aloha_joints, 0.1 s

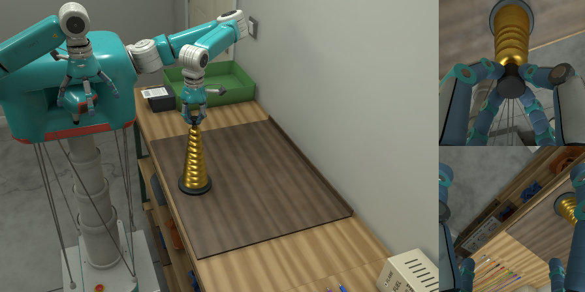R joints 112 16 -50 74 106 -115 0, 352 51 451, 0 0 -100, 0 100 0, 126, tips 0 -73 123, 72 0 123, 0 72 123, -72 0 123. L joints 94 102 -79 134 -69 87 74, 302 364 295, 0 0 -100, 92 40 0, 21, tips 0 18 123, 19 0 123, 0 -17 123, -16 0 123. Torso joints 533. Base. Camera 1346 36 998, -75 30 -60, 35 94 3
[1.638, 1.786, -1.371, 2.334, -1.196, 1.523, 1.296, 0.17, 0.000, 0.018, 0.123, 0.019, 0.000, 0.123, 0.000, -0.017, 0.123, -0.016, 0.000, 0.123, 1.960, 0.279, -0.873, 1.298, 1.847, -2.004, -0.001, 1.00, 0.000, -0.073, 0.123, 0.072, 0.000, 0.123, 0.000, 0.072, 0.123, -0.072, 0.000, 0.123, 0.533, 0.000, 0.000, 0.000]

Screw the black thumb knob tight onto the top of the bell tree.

[1.631, 1.786, -1.374, 2.345, -1.202, 1.514, 1.302, 0.05, 0.000, 0.009, 0.119, 0.005, 0.000, 0.117, 0.002, -0.003, 0.116, -0.003, 0.000, 0.117, 1.959, 0.280, -0.872, 1.301, 1.847, -2.004, 0.001, 1.00, 0.000, -0.073, 0.123, 0.072, 0.000, 0.123, 0.000, 0.072, 0.123, -0.072, 0.000, 0.123, 0.533, 0.000, 0.000, 0.000]
